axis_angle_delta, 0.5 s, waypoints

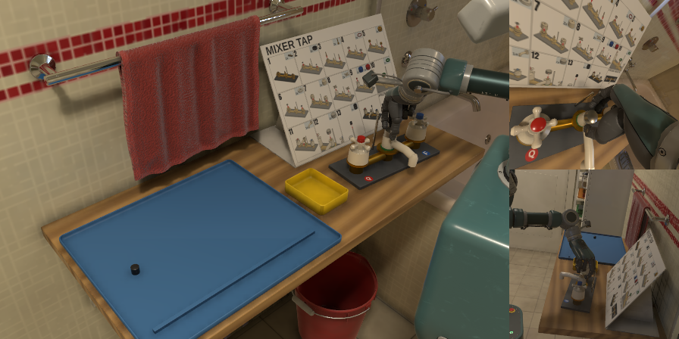R 387 -548 94, 0 0 -100, 56 -83 0, 35, tips 15 22 124, 24 72 125, 6 72 126, -10 40 66, -21 39 60. Base. Camera 49 486 698, 48 -67 -57, -81 -58 1

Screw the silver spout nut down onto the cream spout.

position: -0.1 0.0 -0.1; rotation: -0.71 -0.71 0.03 0.2; gripper: 2.5; thumb: 0.0 0.4 0.0; index: 0.0 -0.6 0.0; middle: 0.0 -0.7 -0.1; ring: 0.0 0.0 -0.1; little: 0.0 0.0 0.0
base: 0.0 0.0 0.0
